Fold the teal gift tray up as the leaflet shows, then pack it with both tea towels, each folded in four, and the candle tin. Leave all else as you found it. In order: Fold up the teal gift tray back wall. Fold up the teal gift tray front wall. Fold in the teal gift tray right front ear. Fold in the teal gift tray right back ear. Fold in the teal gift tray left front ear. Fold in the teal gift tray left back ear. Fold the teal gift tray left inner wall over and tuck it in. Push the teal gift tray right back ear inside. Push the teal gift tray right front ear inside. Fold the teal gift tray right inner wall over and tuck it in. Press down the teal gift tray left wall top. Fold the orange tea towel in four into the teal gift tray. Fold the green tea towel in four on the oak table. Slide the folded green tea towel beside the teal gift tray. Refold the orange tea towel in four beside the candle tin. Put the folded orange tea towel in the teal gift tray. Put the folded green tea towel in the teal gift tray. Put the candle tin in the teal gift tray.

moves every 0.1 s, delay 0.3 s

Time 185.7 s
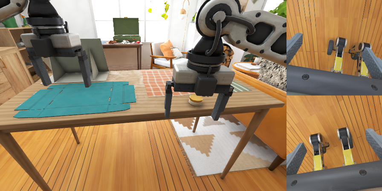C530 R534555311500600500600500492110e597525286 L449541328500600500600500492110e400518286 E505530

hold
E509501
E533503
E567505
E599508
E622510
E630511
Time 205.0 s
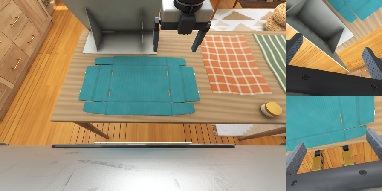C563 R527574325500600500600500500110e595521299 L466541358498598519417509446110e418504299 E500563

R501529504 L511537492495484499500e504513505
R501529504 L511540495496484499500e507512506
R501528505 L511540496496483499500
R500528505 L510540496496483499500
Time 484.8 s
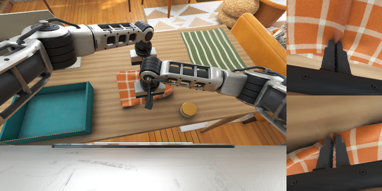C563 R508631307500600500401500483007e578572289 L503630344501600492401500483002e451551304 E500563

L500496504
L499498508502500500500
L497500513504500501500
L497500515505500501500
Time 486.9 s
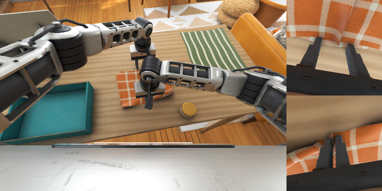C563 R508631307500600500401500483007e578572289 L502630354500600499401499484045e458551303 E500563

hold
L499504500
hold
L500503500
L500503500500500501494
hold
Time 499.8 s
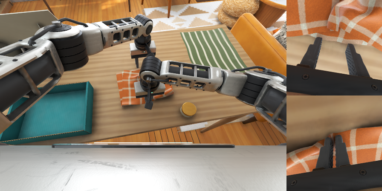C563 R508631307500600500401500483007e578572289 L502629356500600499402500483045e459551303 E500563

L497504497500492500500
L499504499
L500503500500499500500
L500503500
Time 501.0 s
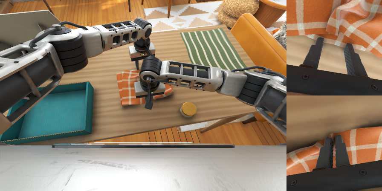C563 R508631308500600500401500483007e578572289 L501631355500600500403500474040e458553303 E500563

L500503500500500500494
hold
hold
L499504500
L499504500500500501495
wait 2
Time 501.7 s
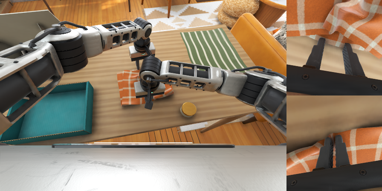C563 R508631307500600500401500483007e578572289 L501631355500600500403500474034e458553303 E500563

hold
L499503500500500500495
hold
L499504500
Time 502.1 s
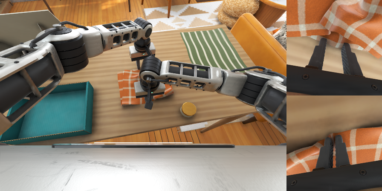C563 R508631308500600500401500483007e578572289 L501631355500600500403500474029e458553303 E500563

hold
L499504500500500500495
hold
hold
hold
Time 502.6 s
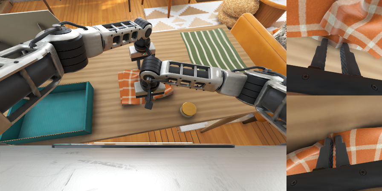C563 R508631308500600500401500483007e578572289 L501631355500600500403500474024e458553303 E500563

L499504500500500501494
hold
hold
hold
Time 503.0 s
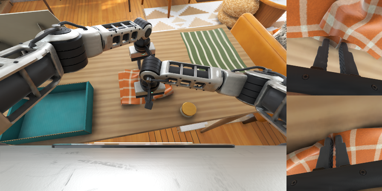C563 R508631308500600500401500483007e578572289 L501631355500600500403500474014e458553303 E500563

L499503500499500500496
hold
L499504500
hold
L499504500500500500497
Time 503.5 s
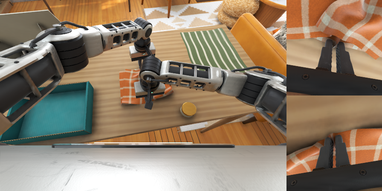C563 R508631307500600500401500483007e578572289 L501631355500600500403500474009e458553303 E500563

hold
L499504500500500500504
hold
L499504500500500501495
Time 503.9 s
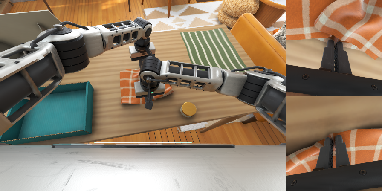C563 R508631308500600500401500483007e578572289 L501631355500600499403500474004e459553303 E500563

hold
hold
hold
hold
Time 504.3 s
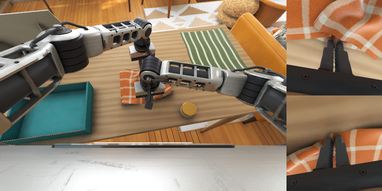C563 R508631308500600500401500483007e578572289 L501631355500600499403500474003e459553303 E500563

hold
L499503500
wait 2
R501499500 L499499500500501500500
R501494500 L499494500500502500500
R501488499 L499487501501502500500
R501482499 L499481500501503500500
R500479499 L499479500501503500500
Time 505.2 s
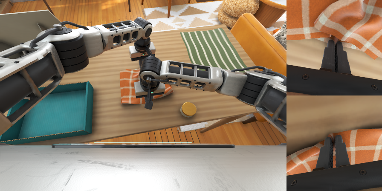C563 R508631307500600500401500483002e578572289 L501631355500600499403499475002e458553302 E500563

R500480499 L498479500500502500500
R500481499 L498479500500502500500
R500481499 L498479500
R500481499 L498480500500501500500
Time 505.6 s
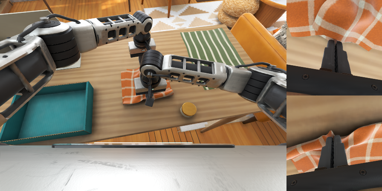C563 R509624307500600500401500483002e579570290 L501624354500600500402500478002e453549304 E500563

R500480499 L498480500
R500480499 L498480499500501500500
R499481498500499500500 L498479499
R498481499e499487508 L497480498e491487503
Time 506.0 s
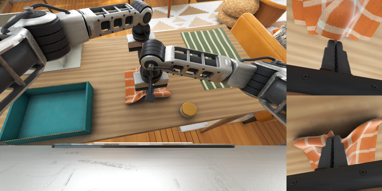C563 R509615307500600500401500483002e579567292 L501615354500600500402500480002e449546306 E500563

R499481498e500481511 L497480498
R499481497e500479512 L496481498
R498481496e500478511 L497481497
R498481496e499476511 L496481497
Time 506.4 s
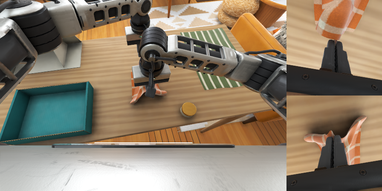C563 R508606306500600500402500482002e579563295 L500607353500600500402500481002e445541307 E500563

R497482496e498478510 L496480497
R497482496499499500500e496485507 L496481496
R496481495e496483507 L496481496
R496480495e496480507 L497481496
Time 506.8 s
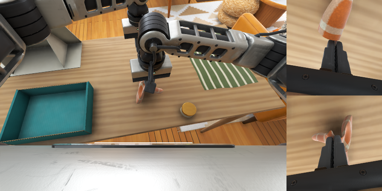C563 R508598305500600501402500482002e579553300 L498598352500600500402500481002e442537307 E500563

R497481496e496481506 L496481496
R497481496e496479506 L496480496
R497482495e496477506 L496482496500501500500
R497485496 L497485497
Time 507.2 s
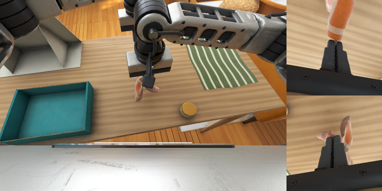C563 R506590303500600500402500482002e577545303 L497590350500600500402500481002e438533307 E500563

R498489497 L498489498
R499494499
L500499500
hold
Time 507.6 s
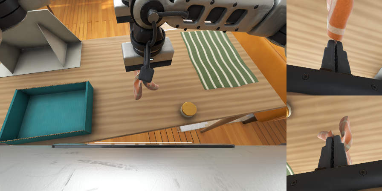C563 R505581302500600500402500482002e576536306 L495582348500600500402500482002e435529307 E500563

hold
hold
hold
hold
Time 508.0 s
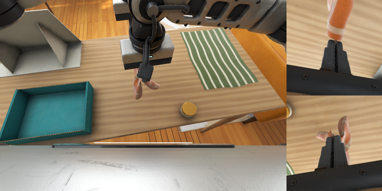C563 R504580301500600500402500482002e576536306 L495581348500600500402500482002e435528307 E500563

hold
hold
hold
hold
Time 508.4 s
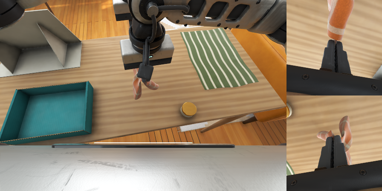C563 R504580301500600500402500482002e576536306 L495581348500600500402500482002e435528307 E500563

hold
hold
hold
hold
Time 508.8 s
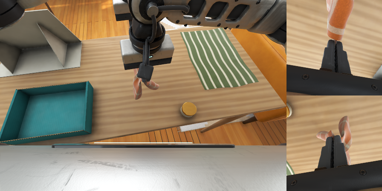C563 R504580301500600500402500482002e576536306 L495581348500600500402500482002e435528307 E500563

hold
hold
hold
B500500501
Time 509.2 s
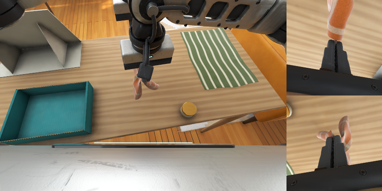C563 R504580301500600500402500482002e576536306 L495581348500600500402500482002e435528307 E500563

B499500507
B499500519
L499499500 B498500532
L498500501 B497500544
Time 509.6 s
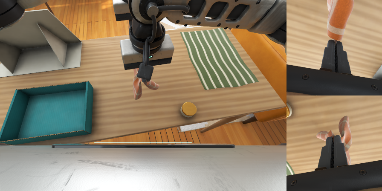C563 R504580301500600500402500482002e576536306 L495581348500600500402500482002e435528307 E500563

R499500499 L498500500 B497500555
R499500499 B496500563
L499500501500499500500 B496500569
B496499574
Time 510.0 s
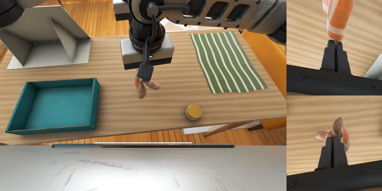C563 R504580301500600500402500482002e576536305 L495581348500600500402500482002e435528307 E500563

B496499576
L500500500 B495500576
B495500573
B496500568
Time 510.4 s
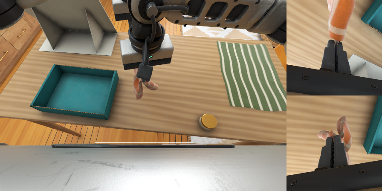C563 R504580301500600500402500482002e576536306 L494581348500600500402500481002e435528307 E500563

B496500561
B497500552
B498500542
B498500530
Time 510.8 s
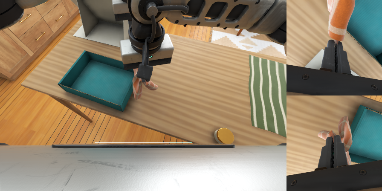C563 R504580301500600500402500482002e576536306 L495581348500600500402500481002e435528307 E500563

L501500501 B499500517
R501500499 L502499500
hold
hold
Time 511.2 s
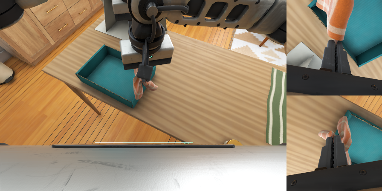C563 R504580301500600500402500482002e576536306 L495581348500600500402500481002e435528307 E500563

R500500500
hold
hold
hold
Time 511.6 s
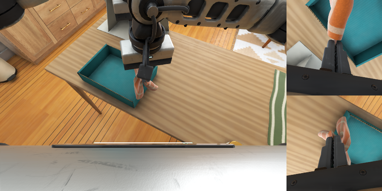C563 R504580301500600500402500482002e576536306 L495580348500600500402500481002e435528307 E500563

hold
hold
L500500500
hold
